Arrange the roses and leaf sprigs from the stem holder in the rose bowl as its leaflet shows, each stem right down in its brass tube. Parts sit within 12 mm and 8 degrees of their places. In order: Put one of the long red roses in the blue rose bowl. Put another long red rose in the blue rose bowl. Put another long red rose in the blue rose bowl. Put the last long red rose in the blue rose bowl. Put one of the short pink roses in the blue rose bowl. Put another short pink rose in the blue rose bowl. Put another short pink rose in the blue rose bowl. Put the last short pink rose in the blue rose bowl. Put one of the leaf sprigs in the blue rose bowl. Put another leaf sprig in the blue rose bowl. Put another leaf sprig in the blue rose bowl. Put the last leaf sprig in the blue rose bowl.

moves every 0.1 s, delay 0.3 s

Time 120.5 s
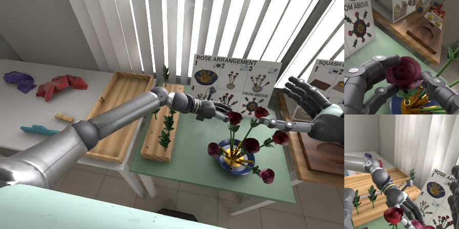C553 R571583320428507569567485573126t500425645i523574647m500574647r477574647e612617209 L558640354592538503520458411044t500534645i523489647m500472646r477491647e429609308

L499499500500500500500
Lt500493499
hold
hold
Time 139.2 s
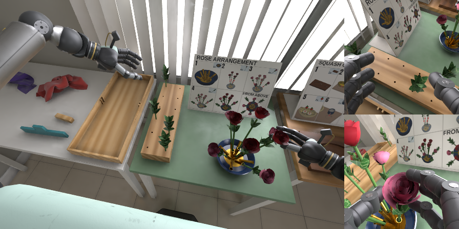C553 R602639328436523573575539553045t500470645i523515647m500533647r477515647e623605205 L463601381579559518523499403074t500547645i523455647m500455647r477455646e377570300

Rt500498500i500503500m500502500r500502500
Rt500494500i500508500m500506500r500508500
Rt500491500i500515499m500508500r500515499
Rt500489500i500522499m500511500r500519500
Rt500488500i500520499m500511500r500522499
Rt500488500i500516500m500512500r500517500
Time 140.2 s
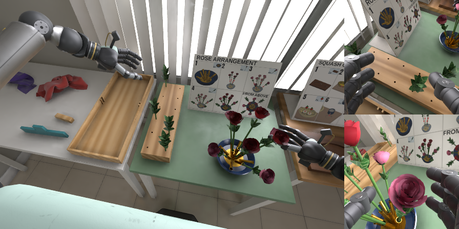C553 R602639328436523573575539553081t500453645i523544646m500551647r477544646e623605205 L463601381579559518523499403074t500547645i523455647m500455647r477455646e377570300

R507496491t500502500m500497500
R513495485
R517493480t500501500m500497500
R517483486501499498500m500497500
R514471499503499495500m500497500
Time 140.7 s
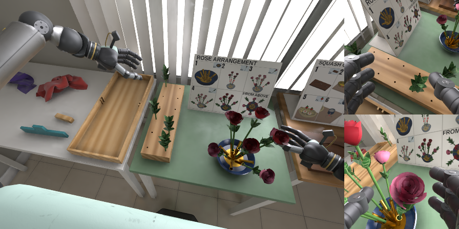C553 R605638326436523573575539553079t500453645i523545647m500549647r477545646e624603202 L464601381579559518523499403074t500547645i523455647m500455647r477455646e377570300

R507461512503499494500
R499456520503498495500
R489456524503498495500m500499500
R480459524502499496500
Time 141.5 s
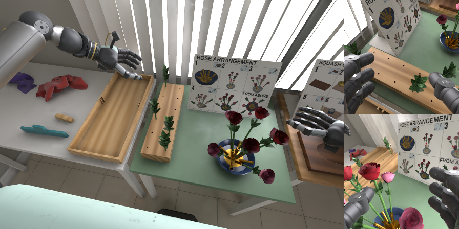C553 R605611333436527573577528557075t500453645i523545647m500546647r477545646e631595208 L463601381579559518523499403074t500547645i523455647m500455647r477455646e377570300

R454482514502500497500
R451484512502499497500
R450487511502499497500
R450490510502499498500
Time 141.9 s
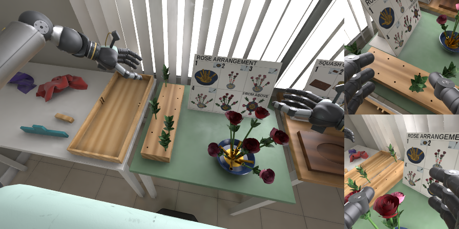C553 R588600342437528573578522559075t500453645i523545647m500546647r477545646e631597217 L463600381579559518523499403074t500547645i523455647m500455647r477455646e377570300

R449493508502499498500
R448494506502499498500
R448495505502500497500
R448496504502500497500
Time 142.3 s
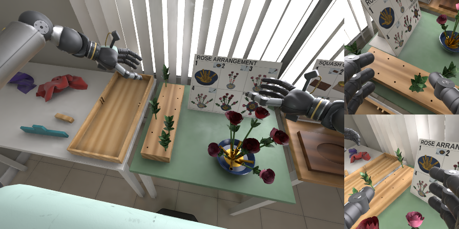C553 R569596347437528572578518560075t500453645i523545647m500545647r477545646e629601225 L464601381579559518523499403074t500547645i523455647m500455647r477455646e377570300

R449497503502499498500
R449497502502499498500
R449498501502499498500
R449498499502499498500
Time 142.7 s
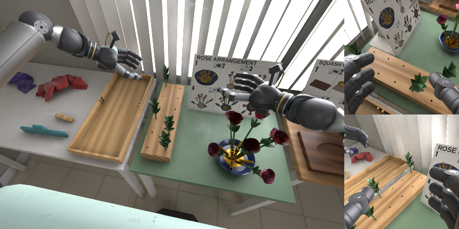C553 R543594350438529573578513561075t500453645i523545647m500545647r477545646e619610241 L464601381579559518523499403074t500547645i523455647m500455647r477455646e377570300

R449498497502500498500
R449499495501500498500
R452499493501499498500
R457499492502499498500
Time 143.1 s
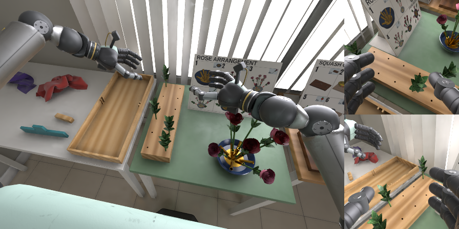C553 R523594351438529573577509563075t500453645i523545647m500545647r477545646e610615251 L464601381579559518523499403074t500547645i523455647m500455647r477455646e377570300

R466499492
R474499492501500499500
R485499494
Re498499502
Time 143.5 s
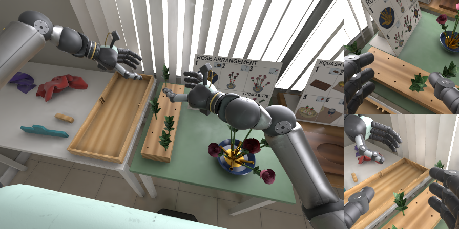C553 R500594348438529573577505564075t500453645i523545647m500545647r477545646e592622260 L464601381579559518523499403074t500547645i523455647m500455647r477455646e377570300

hold
hold
hold
hold
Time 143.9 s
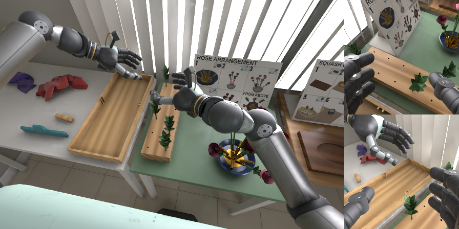C553 R495594347438529573577504563075t500453645i523545647m500545647r477545646e590623261 L464601381579559518523499403074t500547645i523455647m500455647r477455646e378570300

hold
R502499498
hold
hold
hold
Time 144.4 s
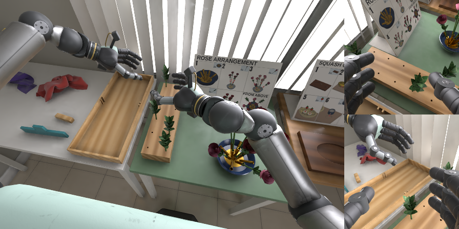C553 R495594347438529573577504563075t500453645i523545647m500545647r477545646e590622261 L464601381579559518523499403074t500547645i523455647m500455647r477455646e377570300

B500498500
B501488500
B501472499
B502458499
B502453498
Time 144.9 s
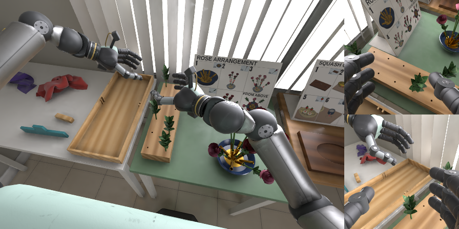C553 R495594347438529573577504563075t500453645i523545647m500545647r477545646e592622261 L464601381579559518523499403074t500547645i523455647m500455647r477455646e379570300

B502457498
B502469499
B501486500
R490500501
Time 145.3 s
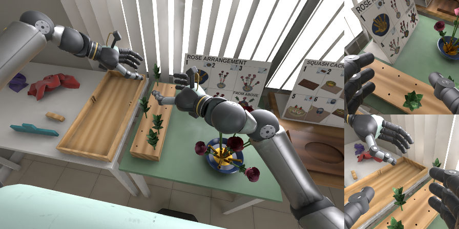C553 R496594347438529573577504563075t500453645i523545647m500545647r477545646e591622260 L465601381579559518523499403074t500547645i523455647m500455647r477455646e378570300

hold
hold
hold
hold
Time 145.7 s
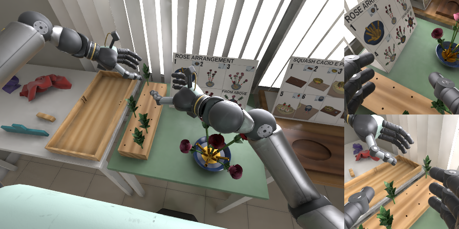C553 R494594347438529573577504564075t500453645i523545647m500545647r477545646e589622261 L463601381579559518523499403074t500547645i523455647m500455647r477455646e377570300

hold
hold
hold
hold
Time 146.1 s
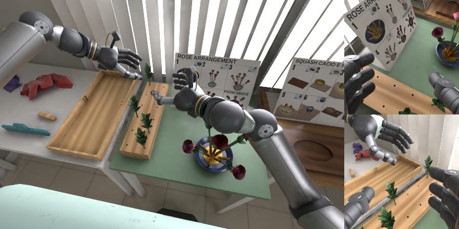C553 R495594347438529573577504563075t500453645i523545647m500545647r477545646e590622261 L464601381579559518523500403074t500547645i523455647m500455647r477455646e377570300

R498507494i500499500m500499500r500498500
R495517489t500504500i500496500m500496500r500496500
R491524483501499500500
R488529479501499499500t500501500i500499500m500500499r500499500
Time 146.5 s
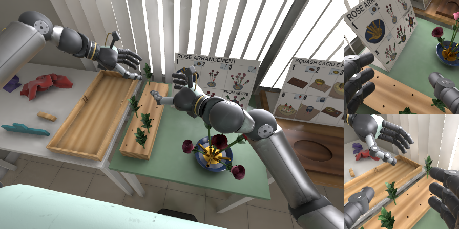C553 R495594347438529573577504563075t500453645i523545647m500545647r477545646e590623259 L464601381579559518523499403074t500547645i523455647m500455647r477455646e378570300

R486533475501500499500t500504500i500498500m500498500r500497500
R486534472502500499500t500501500i500499500r500499500
R487533469502499498500t500502500r500499500
R488532468502499497500e495507460
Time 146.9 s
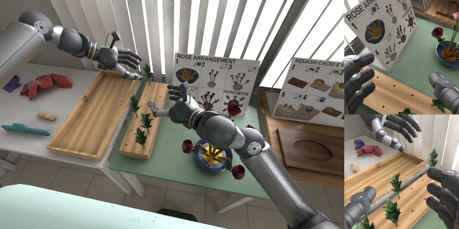C553 R490606340438530573577503564070t500456645i523542647m500543646r477542646e586630244 L464601381579559518523499403074t500547645i523455647m500455647r477455646e377570300

R488533468503500497500e494505461
R488533470503500497500e492504463
R488533475502500497500
R488530482502500497500
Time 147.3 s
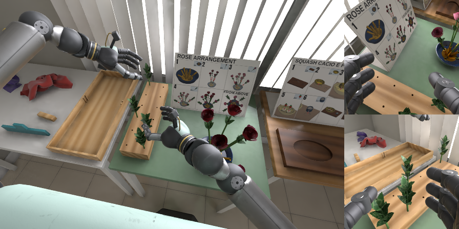C553 R484621327438530573576498565066t500457645i523541647m500541647r477541646e583634226 L464601381579559518523499403074t500547645i523455647m500455647r477455646e378570300

R489526489
R492520495501500498500
R496511498
hold
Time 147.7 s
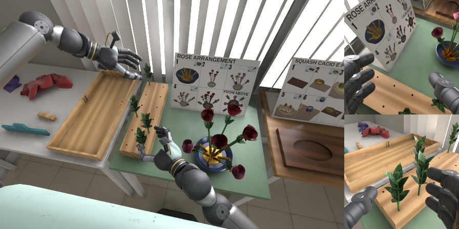C553 R478635318439530573575493565066t500457645i523541647m500541647r477541646e579635216 L464601381579559518523499403074t500547645i523455647m500455647r477455646e378570301

hold
hold
hold
R498502505t500502500i500498500m500498500r500498500
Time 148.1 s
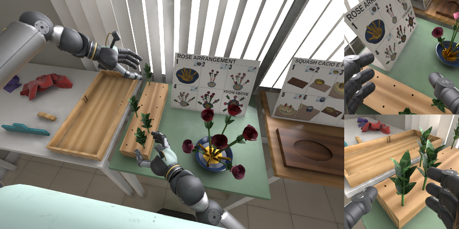C553 R477639317440531574575491565066t500457645i523541647m500541647r477541646e578635215 L464601381579559518523499403074t500547645i523455647m500455647r477455646e378570300

R494504511t500505500i500495500m500495500r500495500
R491505515i500495500
R489506515t500505500i500495500m500495500r500495500
R490505513t500505500i500495500m500495500r500495500
R493503509t500505500i500495500m500495500r500495500
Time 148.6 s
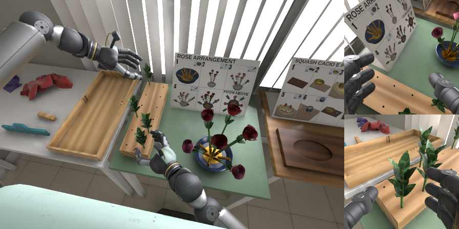C553 R475641321440531573575492565061t500460645i523539647m500538647r477538646e575636219 L464601381579559518523499403074t500547645i523455647m500455647r477455646e378570300

R496502505t500505500i500495500m500495500r500495500
R497501503t500505500i500495500m500495500r500495500
Rt500502500i500499500m500495500r500495500
Rt500500499m500495500r500495500
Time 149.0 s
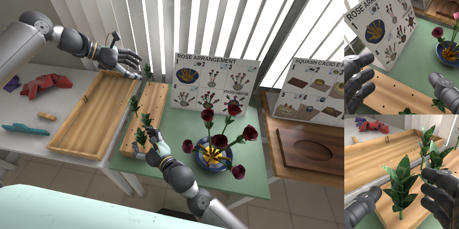C553 R471643326440531574575492565050t500465645i523533647m500533647r477533646e571637222 L464601381579559518523499403074t500547645i523455647m500455647r477455646e378570300

Rm500495500r500495500
Rm500495500r500495500
Rm500494500r500495500
Rm500495500r500495500
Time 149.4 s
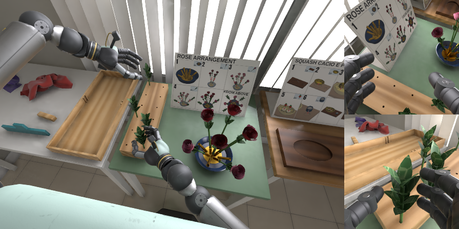C553 R470643327440531574575491565043t500466645i523533647m500527647r477527646e571637223 L464601381579559518523499403074t500547645i523455647m500455647r477455646e378570300

Rm500494500r500495500
Rt500500501m500494500r500495500
Rm500499499r500495500
Rm500500499r500495500
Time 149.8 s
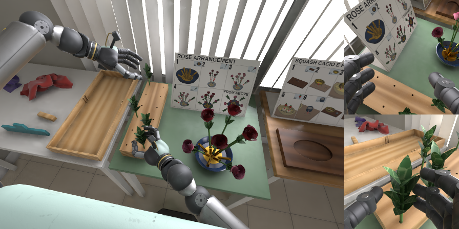C553 R470643327440531574575491565038t500465644i523533647m500521647r477521646e571637223 L464601381579559518523499403074t500547645i523455647m500455647r477455646e378570300

Rr500495500
Rr500495500
Rt500503500m500499500r500499500
Rt500507499i500497500m500497500r500499499
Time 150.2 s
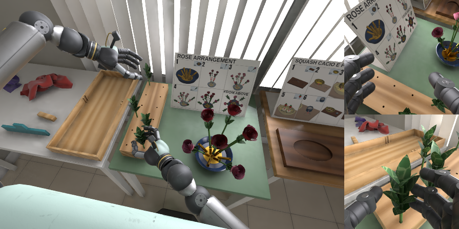C553 R470643327440531574575492565038t500464645i523532647m500520647r477515647e571637223 L464601381579559518523499403074t500547645i523455647m500455647r477455646e378570300

Rt500508498i500496499m500496499r500498498
Rr500497498
Rt500507499i500495500m500496499r500495499
Rt500507499i500495499
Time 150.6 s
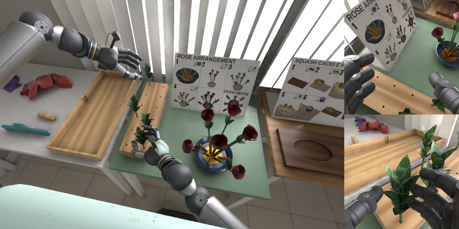C553 R470643327440531574575492565036t500466645i523532647m500519647r477515647e571637223 L464601381579559518523499403074t500547645i523455647m500455647r477455646e378570300

Rm500496499
Rt500508499i500495499
hold
R501495498
R502490498m500495498r500495498
R502485498t500509498e502499505
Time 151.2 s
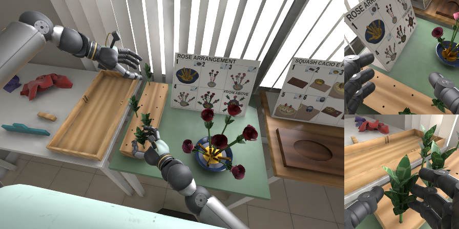C553 R470643327440531574575491565035t500466645i523531646m500519647r477514647e571637223 L464601381579559518523499403074t500547645i523455647m500455647r477455646e378570300

R501480499i500495499
R501476499
R501473499m500495499
R500473499i500494499
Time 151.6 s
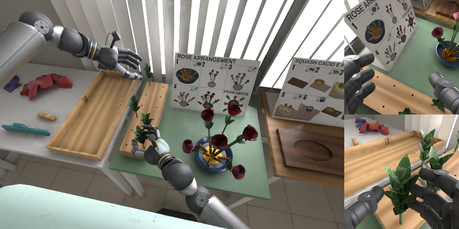C553 R470640327440531574575491565034t500467645i523531646m500519646r477514647e571637224 L464601381579559518523499403074t500547645i523455647m500455647r477455646e378570300

R500474499
R501479499
R501484499t500506499i500498500m500495499
R501492498i500501500m500495498
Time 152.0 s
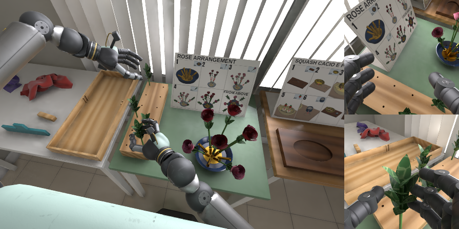C553 R470628327440531574575492565034t500467645i523531646m500519647r477514647e569637226 L464601381579559518523499403074t500547645i523455647m500455647r477455646e378570300

R501497498t500504499i500498500m500496499r500498500
Rt500505499i500498500
hold
Rt500506499m500495499r500498499
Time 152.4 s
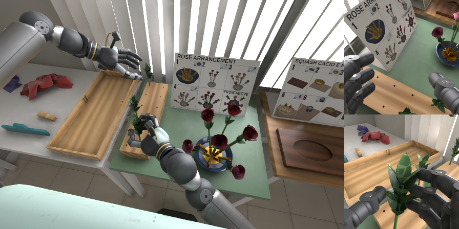C553 R470622327440531574575492565030t500470644i523528646m500518646r477511646e568637227 L464601381579559518523499403074t500547645i523455647m500455647r477455646e378570300

R502502494498498503500
R504506488496495505500i500498500r500497499
R508510483494494508500e527496497
R511514479493493510500
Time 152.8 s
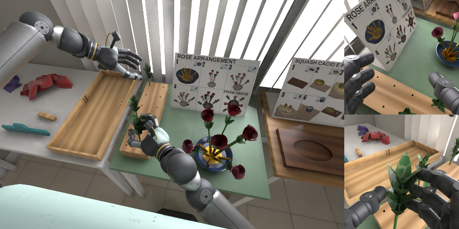C553 R470622326439531573575492566029t500470644i523527646m500517647r477511646e569637227 L464601381579559518523499403074t500547645i523455647m500455647r477455646e378570300

R514517476492492512500
R516518474491493513500t500507499i500497499m500494498
R519519473490494514500t500508498i500496499r500497499
R522521473490496515500t500507499i500497499
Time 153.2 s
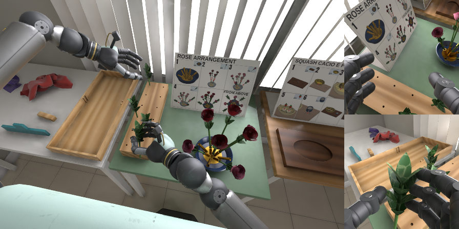C553 R473628319429529564569508572029t500470644i523527646m500517647r477511646e582635223 L464601381579559518523499403074t500547645i523455647m500455647r477455646e378570300

R527522472490499514500t500506499
R531522471489501514500
R535521471489503513500m500495499r500498500
R538520472490506512500t500507499
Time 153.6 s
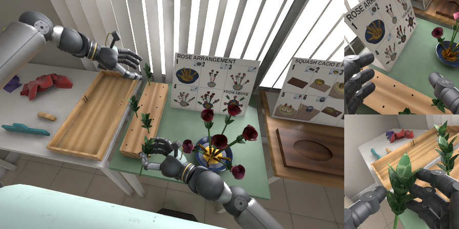C553 R482637307419521555559533574029t500471644i523527646m500517647r477511646e596628211 L464601381579559518523499403074t500547645i523455647m500455647r477455646e378570300

R540519472490508510500t500506499
R541517473491509509500t500507498r500497499
R542514474492511507500t500508498i500496499m500494498
R544512475492512506500t500509498
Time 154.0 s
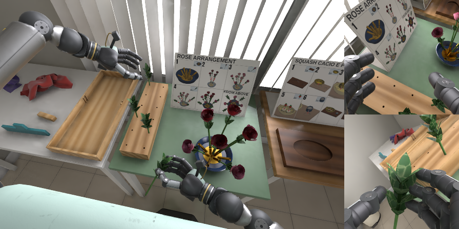C553 R495645296419516556555553565029t500470644i523527646m500517647r477511646e604621199 L464601381579559518523499403074t500547645i523455647m500455647r477455646e377570300

R545510478493513505500t500508498r500496498e515467474
R546508480494515503500e513467476
R547506482496516502500r500497499
R548504484497516502500
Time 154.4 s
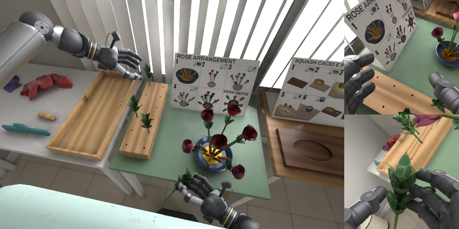C553 R516652284428515567557568546028t500471644i523527646m500517647r477511646e614603182 L464601382579559518523499403074t500547645i523455647m500455647r477455646e377570301

R549502488497517501500
R549500492498518500500
R548498496500519499500
R547497499501519498500
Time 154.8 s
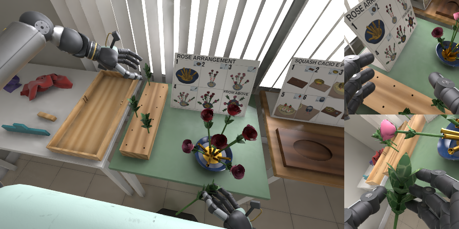C553 R538654277444518581563573527028t500471644i523527646m500517647r477510646e617590173 L464601382579559518523499403074t500547645i523455647m500455647r477455646e377570301

R545496504503519498500
R544495509504519497500
R541494514504518496500e483509490
R540493518505518496500e482515493
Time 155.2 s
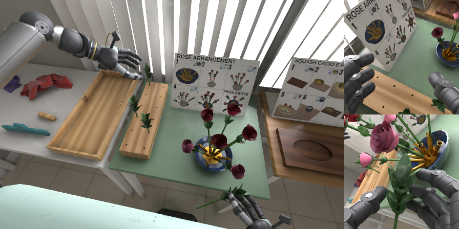C553 R556653276464519591568572512028t500471644i523527646m500517647r477510646e615584168 L464601382579559518523499403074t500547645i523455647m500455647r477455646e377570301

R537491523507517496500
R532491527507516495500t500507499
R527491528507515495500t500505499i500497499m500495498r500498499
R523492528506513495500
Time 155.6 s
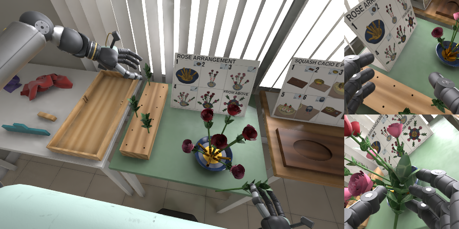C553 R577650283494513599573568496028t500471644i523527646m500517647r477510646e606589162 L464601382579559518523499403074t500547645i523455647m500455647r477455646e377570301

R517494524505510496500
R511495519504507497500i500497500m500496499
R506497510
R502498502501501499500
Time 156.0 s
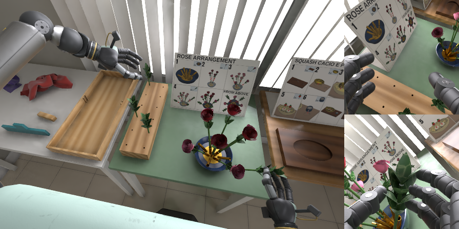C553 R589646296515502599577563487029t500470645i523527646m500517647r477510646e597602165 L464601382579559518523499403074t500547645i523455647m500455647r477455646e378570301

hold
hold
R500500499
R500501498500500501500
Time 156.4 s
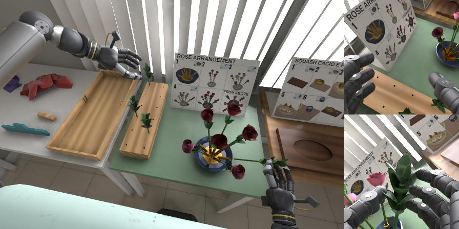C553 R591645300519499598577562485029t500470644i523527646m500517647r477510646e595605167 L464601382579559518523499403074t500547645i523455647m500455647r477455646e377570301

R500501497499499501500
R499502497
R499502498
R498502500500499501500
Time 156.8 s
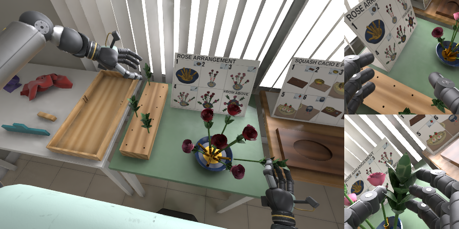C553 R591646299519500598577562485029t500470644i523527646m500517647r477510646e595605166 L464601382579559518523499403074t500547645i523455647m500455647r477455646e377570301

R497503502
R497503503
R497503503
R497503502
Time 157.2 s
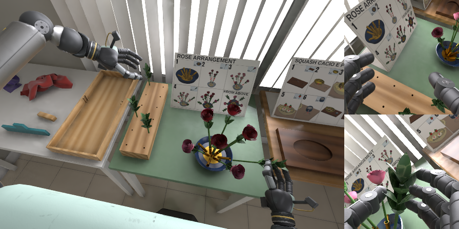C553 R590647300518500598577563486029t500470644i523527646m500517647r477510646e595605167 L464601382579559518523499403074t500547645i523455647m500455647r477455646e377570301

R497503502
R497502503
R497502503
R497503502e501503505
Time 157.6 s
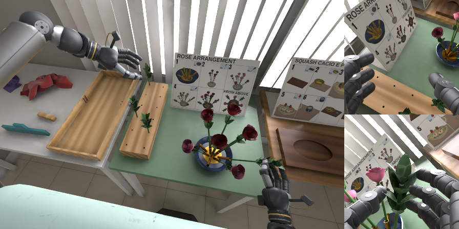C553 R589648301518500598577563486029t500470644i523527646m500517647r477510646e594607168 L464601382579559518523499403074t500547645i523455647m500455647r477455646e377570301

R497503501e501503504
R496503500
R496503500
R496503501
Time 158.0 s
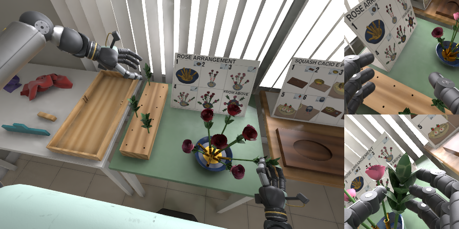C553 R587650303518500598577563486029t500470644i523527646m500517647r477510646e593609170 L464601382579559518523499403074t500547645i523455647m500455647r477455646e377570301

R496503501
R496503501
R496503501
R497503501
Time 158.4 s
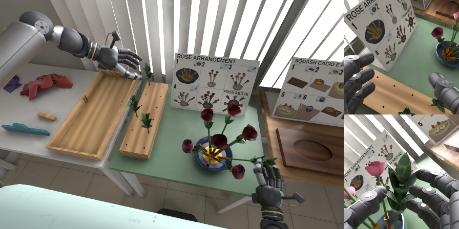C553 R586651303518500598577563486029t500470644i523527646m500517647r477510646e592610170 L464601382579559518523499403074t500547645i523455647m500455647r477455646e377570301

R497503501
R496503501
R496502501i500497499r500499500
R497502502
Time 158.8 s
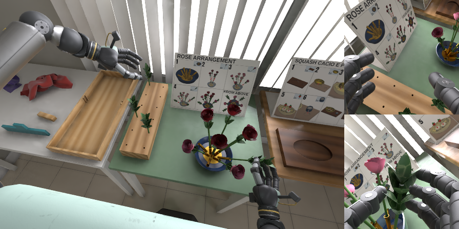C553 R584653304518500598577563486029t500470644i523527646m500517647r477510646e591612171 L464601382579559518523499403074t500547645i523455647m500455647r477455646e377570301

R497503502
R496504501t500507499i500496499m500494498r500498499
R501499498t500508498r500497499
hold
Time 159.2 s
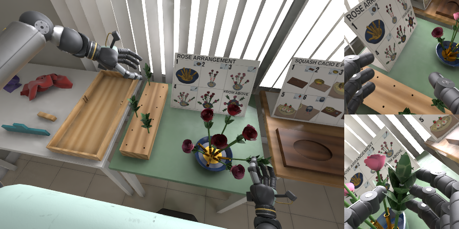C553 R583654305518500598577563486028t500471644i523527646m500517647r477511646e589614172 L464601382579559518523499403074t500547645i523455647m500455647r477455646e377570301

Ri500495499m500493498r500496499
hold
Rr500497499
hold
